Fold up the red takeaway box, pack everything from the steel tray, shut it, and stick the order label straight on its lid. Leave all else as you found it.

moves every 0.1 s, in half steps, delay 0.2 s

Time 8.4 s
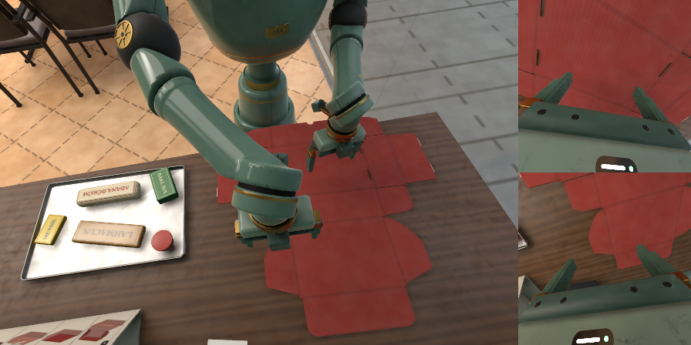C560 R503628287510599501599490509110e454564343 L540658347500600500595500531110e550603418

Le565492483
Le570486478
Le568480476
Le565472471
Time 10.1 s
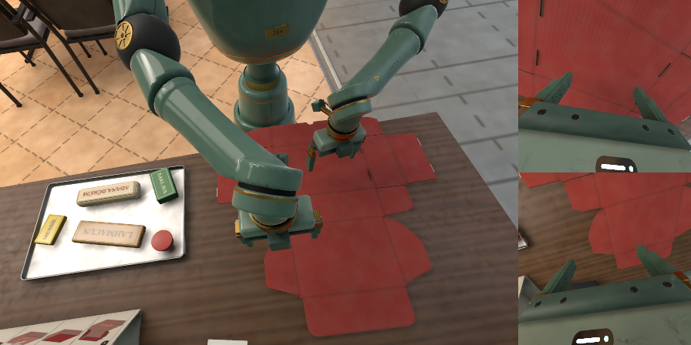C560 R504628287510599501599490509110e454564343 L540658347500600500595500531110e584585401

R500520502e502530502 Le511512494
R500524502e500534502 L500498500e511516496
R500530502e500540500 Le513522494
R500532500e500546500 Le515524492
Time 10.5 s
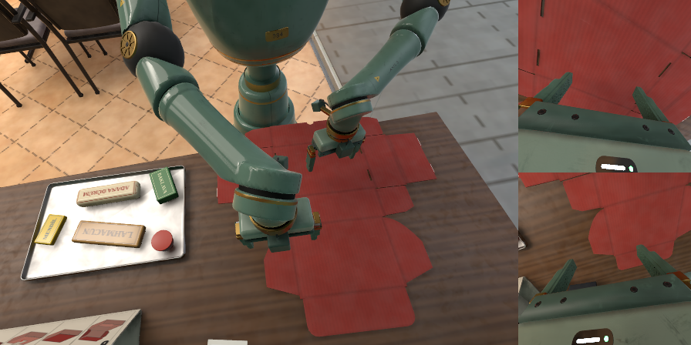C560 R504631287510599501599490509110e454570344 L540658347500600500595500531110e586588401

R500536500e498550500 L500498500e516526490
R500540500e498550500 Le516526488
R500542500e498552498 Le516526488
R500540502e498554498 Le516526486
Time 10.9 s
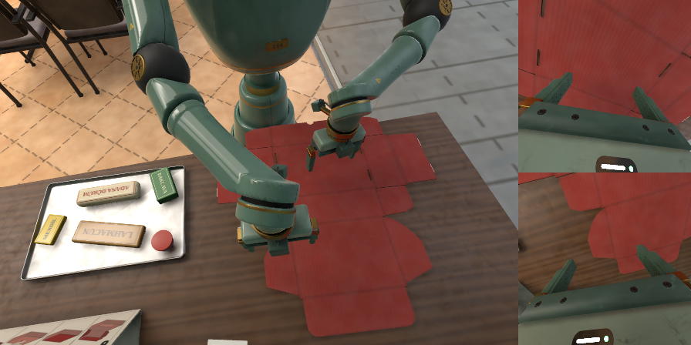C560 R503639287510599501599490509110e454581344 L540658347500600500595500531110e589593399

R500540502e496554497 Le514526486
R500540500e498552498 Le514526486
R498538500e498552498 Le515524484
R500534502e496552497 Le513524484
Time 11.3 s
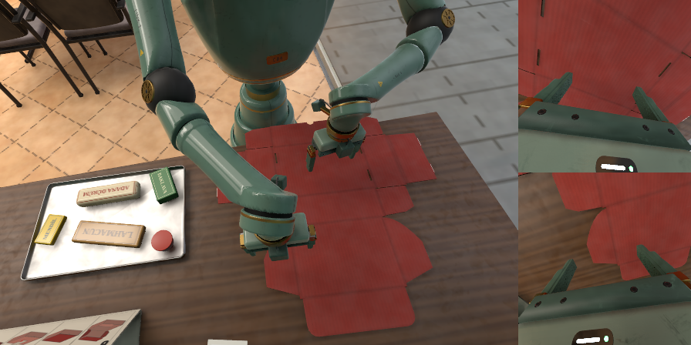C560 R504648287510599501599490509110e454592343 L540658347500600500595500531110e593599396

R500528502e496546497 Le513520484
R500524500e498536498 Le510516487
R500518500e500528498 L500502500e505512491
R500512502
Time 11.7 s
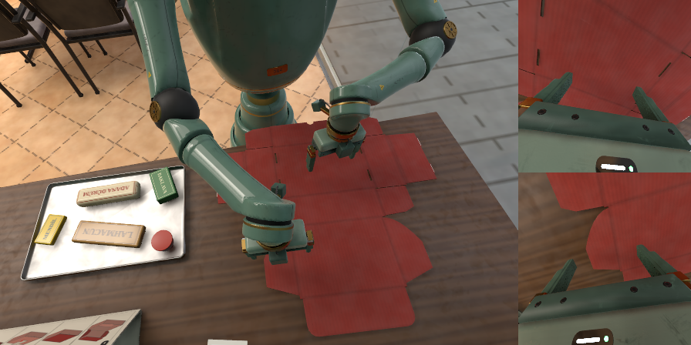C560 R503655287510599501599490509110e453602343 L540658347500600500595500531110e596603393

R500508502e502512502
R500502502 L500500502
hold
hold
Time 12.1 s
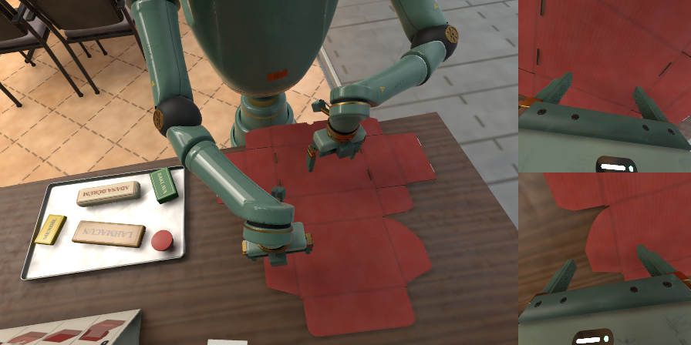C560 R503658287510599501599490509110e453605343 L540658347500600500595500531110e596605392

hold
R500502500 L502502502496502499500
R500506500 L504506503492502499500
R502508500 L507508505486504498500
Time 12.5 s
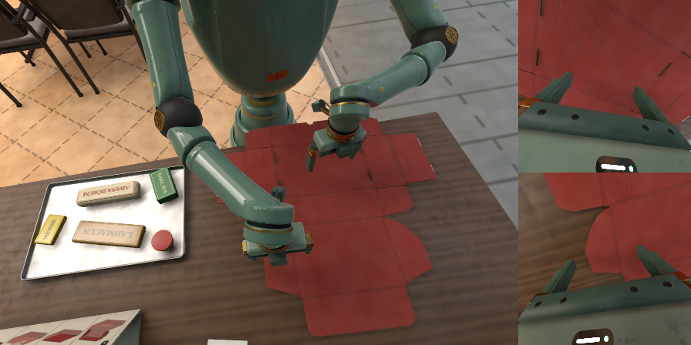C560 R503658287510599501599490509110e453605343 L540658347500600500595500531110e596605393

R502510500 L512508504482506497500
R502510498 L516512504479508495500
R502514498 L516514504475510494500
R502516498 L515514506475510494500
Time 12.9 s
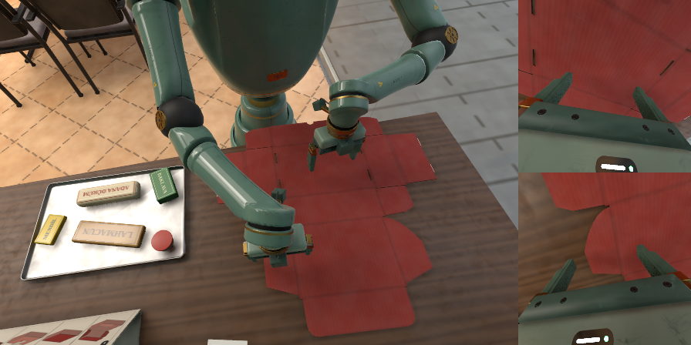C560 R504660286510599501599490509110e454605343 L542660347502599489596501527110e599607398

R502514498 L515514506474508496500
R503514496 L515514506474508496500
R503514496 L515514508475510494500
R503514496 L517514507473510494500
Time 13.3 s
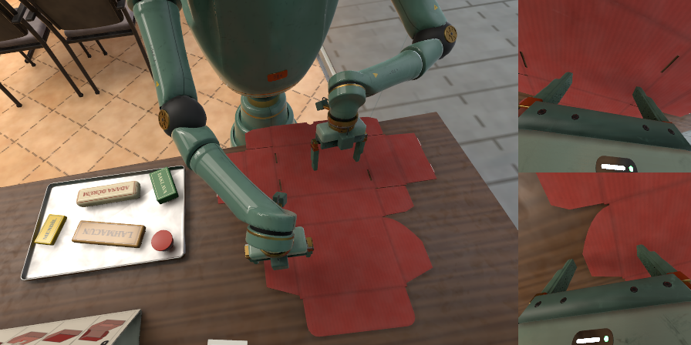C560 R504663286510599501599490509110e456604343 L545663348504595470598502520110e604611406

R502514498 L515514506474508496500
R502512498 L513512506476508496500
R502512498 L511512506481508495500
R502508498 L510508503484506496500
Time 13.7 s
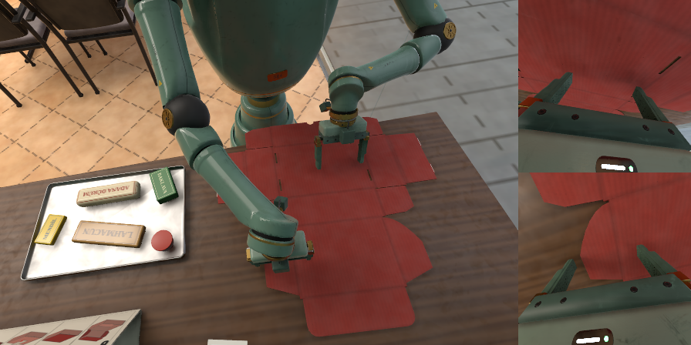C560 R505667285510599501599490509110e458604343 L549666350505588452599501513110e608613415

R500506500 L508506503488504498500
hold
hold
hold
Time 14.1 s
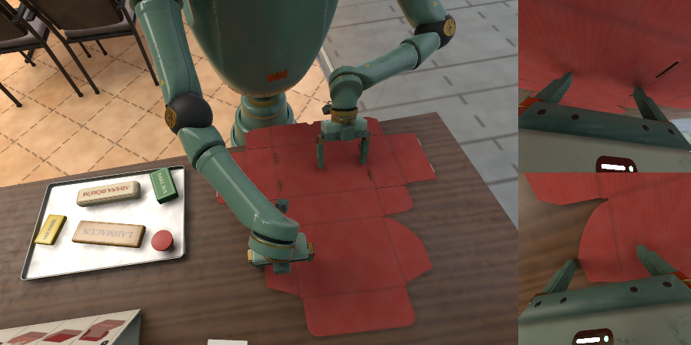C560 R505668285510599501599490509110e459603343 L551668350505582443600500509110e609613419

L500500502
hold
L500502500
L500504500
L500504500
L500504500
